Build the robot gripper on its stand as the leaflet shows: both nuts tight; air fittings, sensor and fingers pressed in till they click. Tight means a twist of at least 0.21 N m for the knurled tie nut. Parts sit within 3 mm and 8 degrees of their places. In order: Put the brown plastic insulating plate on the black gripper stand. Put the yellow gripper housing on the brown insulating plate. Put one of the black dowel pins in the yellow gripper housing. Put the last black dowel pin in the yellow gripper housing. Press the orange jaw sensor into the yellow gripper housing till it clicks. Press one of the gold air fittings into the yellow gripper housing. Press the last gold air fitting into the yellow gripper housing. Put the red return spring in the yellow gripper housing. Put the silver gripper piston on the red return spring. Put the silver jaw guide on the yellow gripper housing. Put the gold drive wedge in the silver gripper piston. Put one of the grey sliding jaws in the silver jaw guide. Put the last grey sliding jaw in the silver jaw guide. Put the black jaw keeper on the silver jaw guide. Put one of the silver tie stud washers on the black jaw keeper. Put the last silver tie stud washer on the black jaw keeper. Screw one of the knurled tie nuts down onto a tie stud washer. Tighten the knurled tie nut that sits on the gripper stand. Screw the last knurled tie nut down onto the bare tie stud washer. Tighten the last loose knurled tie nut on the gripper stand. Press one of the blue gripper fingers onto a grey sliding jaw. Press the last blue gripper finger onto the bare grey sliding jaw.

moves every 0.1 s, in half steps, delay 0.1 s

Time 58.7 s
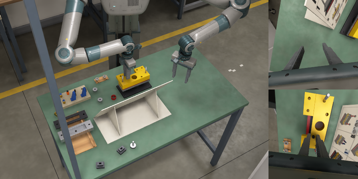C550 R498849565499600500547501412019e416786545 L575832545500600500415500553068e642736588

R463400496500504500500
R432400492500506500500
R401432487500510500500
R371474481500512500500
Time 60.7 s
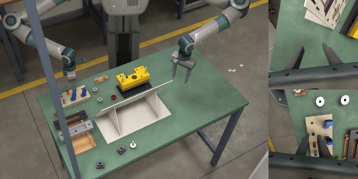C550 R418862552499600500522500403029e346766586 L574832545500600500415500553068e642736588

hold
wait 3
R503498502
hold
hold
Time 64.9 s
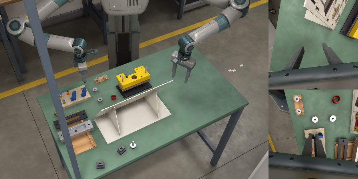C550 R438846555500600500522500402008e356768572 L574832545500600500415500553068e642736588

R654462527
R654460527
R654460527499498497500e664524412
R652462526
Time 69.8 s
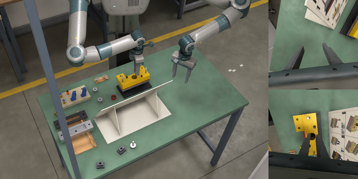C550 R513843566500600500521500402019e429780540 L575832545500600500415500553068e642736588

R340470475501510503516
R337494473501510503500
R336512474501510503500
R336524474500512500500
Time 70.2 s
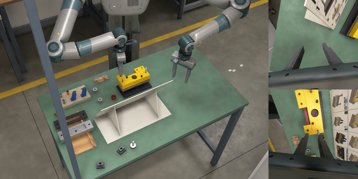C550 R485835561500600500515500401035e403774542 L574832545500600500415500553068e642736588

R336528474500512500500
R334530473499512502500
R335530472499510502500e350458604
R335530472499510502500e363452609
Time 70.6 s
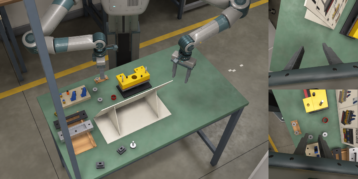C550 R459839556500600500509500400035e374771556 L574832545500600500415500553068e642736588

R337530473500512500500e377448613
R337530473500512500500
R340534475500512500500
R357548478499510502500
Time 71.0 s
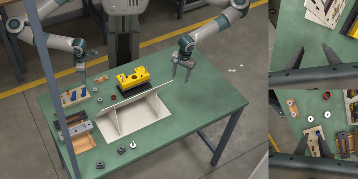C550 R432845551500600500502500400035e351762575 L574831545500600500415500553068e642736588

R381564480499508502500
R418566486
R450554491
R476532497
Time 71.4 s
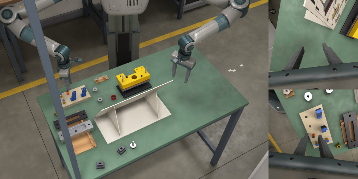C550 R411854547500600500498500400035e342759588 L574831545500600499415500553068e642736588

hold
hold
hold
hold
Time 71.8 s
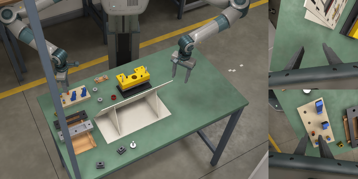C550 R408858547500600500497500400035e341760590 L574832545500600500415500553068e642736588

hold
hold
R502498501
R504498500
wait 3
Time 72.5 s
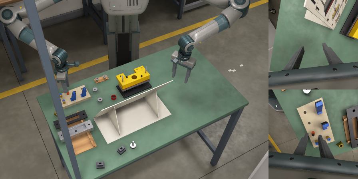C550 R408858547500600500497500400035e342760590 L574832545500600500415500553068e642736588

hold
R501508503500502500500
R501520503
R501534503
R501542503
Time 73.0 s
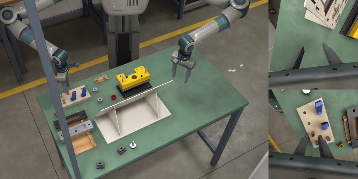C550 R408859547500600500497500400035e342761589 L574832545500600500415500553068e642736588

R501544503
R498540503
R499528502
R501518503
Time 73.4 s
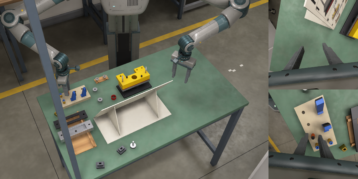C550 R408866547500600500496500400035e343764588 L574832545500600500415500553068e642736588

hold
hold
hold
R501498503500500500464
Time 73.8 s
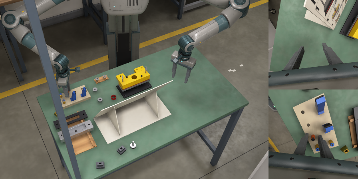C550 R408869547500600500496500400035e344765588 L574832545500600500415500553068e642736588

hold
hold
hold
hold
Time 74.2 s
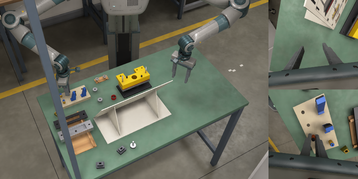C550 R408869547500600500496500400014e344765588 L574832545500600500415500553068e642736588

hold
R499484502
R499464502e495480497
R500434500
R501412503
R501412503
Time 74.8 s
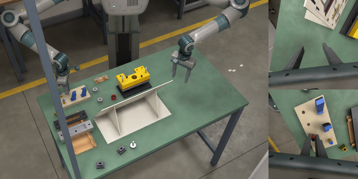C550 R408865547500600500496500400014e343762589 L574832545500600500415500553068e642736588

R501430503
R501458503
hold
R501492503
